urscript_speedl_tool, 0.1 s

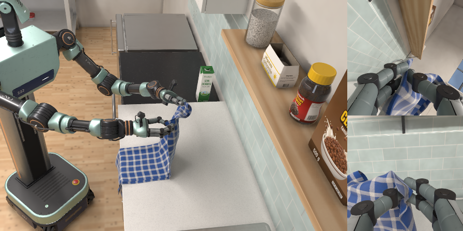R 70 964 971, 99 0 15, 15 0 -99, 0, tips 0 -7 146, 12 6 148, -12 5 147. L 126 987 1140, 53 -34 -78, -78 -55 -29, 0, tips 0 7 146, 12 -3 148, -12 -4 146. Camera 2194, 6 68 73, 100 -9 0

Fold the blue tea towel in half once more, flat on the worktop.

speedl(in_tool([0.000, 0.000, 0.000, 0.00, 0.00, 0.00]), a=5) # right
rq_move(255) # right
set_thumb([0.000, 0.000, 0.000]) # right
set_index([0.000, 0.000, 0.000]) # right
set_middle([0.000, 0.000, 0.000]) # right
speedl(in_tool([0.000, 0.000, 0.000, 0.00, 0.00, 0.00]), a=5) # left
rq_move(255) # left
set_thumb([0.000, 0.000, 0.000]) # left
set_index([0.000, 0.000, 0.000]) # left
set_middle([0.000, 0.000, 0.000]) # left
